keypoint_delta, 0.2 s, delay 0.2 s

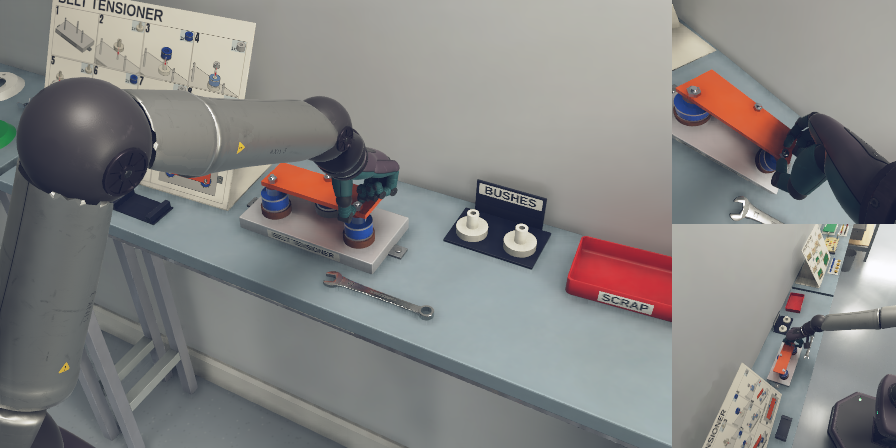R -6 686 850, -1 100 -2, 48 2 87, 9, tips 18 29 106, 18 64 108, 6 43 74, -10 41 64, -21 39 58. Base. Camera 1641, -4 64 77, 100 6 0

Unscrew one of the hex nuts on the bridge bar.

R500496497483501520519500489t500500500i500499500m500500501r500500502l500500502 B500500500
